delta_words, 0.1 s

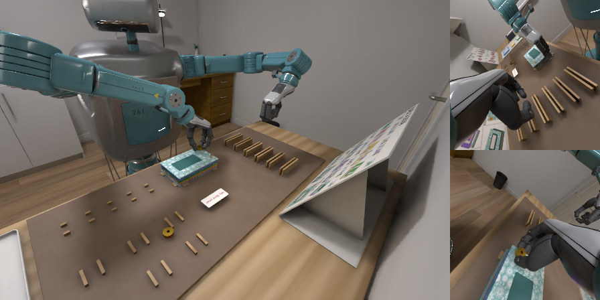R -78 369 636, -1 100 0, 78 1 63, 17, tips 15 30 124, 25 61 125, 6 62 125. L 171 288 686, 0 100 0, 70 0 72, 2, tips 18 -35 106, 18 -59 108, 6 -44 74. Base. Camera 1230, 2 52 86, 100 -4 0

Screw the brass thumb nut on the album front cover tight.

R down 1 near 1 cw 15 close 15t501508498i499495498m500496498 L right 0t500500500i500500500m499500500 B500500500
